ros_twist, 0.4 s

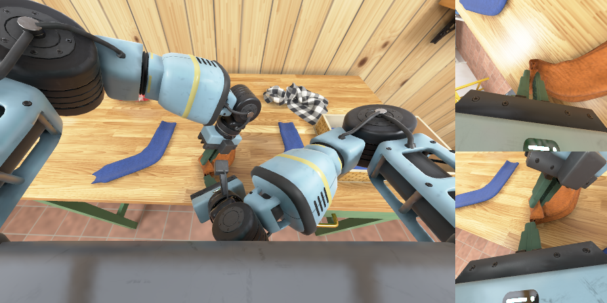R 381 54 851, 70 36 -61, 45 -89 0, 0. L 454 67 837, -25 49 -83, 38 -74 -55, 8. Base. Head 0 55. Camera 204 0 1244, 57 0 -82, 0 -100 0

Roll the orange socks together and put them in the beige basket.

right_twist: {linear: {x: 0.000, y: 0.000, z: 0.000}, angular: {x: 0.00, y: 0.00, z: 0.00}}
right_gripper: {position: 0.000}
left_twist: {linear: {x: 0.004, y: -0.014, z: -0.015}, angular: {x: 0.48, y: 0.26, z: 0.01}}
left_gripper: {position: 0.007}
cmd_vel: {linear: {x: 0.000, y: 0.000}, angular: {z: 0.000}}
head: {pan: 0.00, tilt: 0.00}
